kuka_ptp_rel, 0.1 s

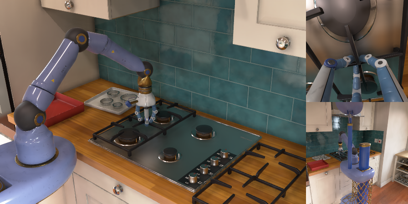R joints -8 44 -26 89 23 52 -72, 572 -91 34, 0 0 -100, 70 71 0, 17, tips 0 -16 146, 14 7 148, -15 8 147. Torso joints 595. Base. Camera -596 -1206 882, 67 61 -42, 66 -75 -3

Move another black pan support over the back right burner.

GRIP(12.1)
SET_thumb({thumb_x 0.0, thumb_y 1.3, thumb_z 0.0})
